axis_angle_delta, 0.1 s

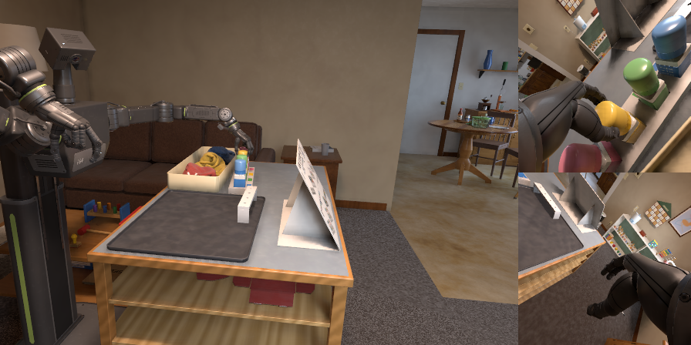R 384 -472 333, 0 0 -100, 96 29 0, 56, tips 13 5 105, 20 74 105, 5 74 105, -9 34 55, -18 33 50. L 587 506 135, 1 0 -100, -98 22 -1, 41, tips 13 -13 104, 20 -67 105, 6 -67 105, -8 -36 47, -18 -35 42. Base. Camera 839 -1154 521, -10 96 -27, 99 11 4

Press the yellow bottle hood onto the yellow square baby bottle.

right position: 0.0 0.0 0.0; gripper: 5.6; thumb: 0.0 0.0 0.0; index: 0.0 0.0 0.0; ring: 0.0 0.0 0.0; little: 0.0 0.0 0.0
left position: -0.1 0.0 -0.2; gripper: 4.0; thumb: 0.0 0.1 0.0; index: 0.0 -0.1 0.0; middle: 0.0 -0.1 0.0; ring: 0.0 0.1 0.0; little: 0.0 0.0 0.0
base: 0.0 0.0 0.0
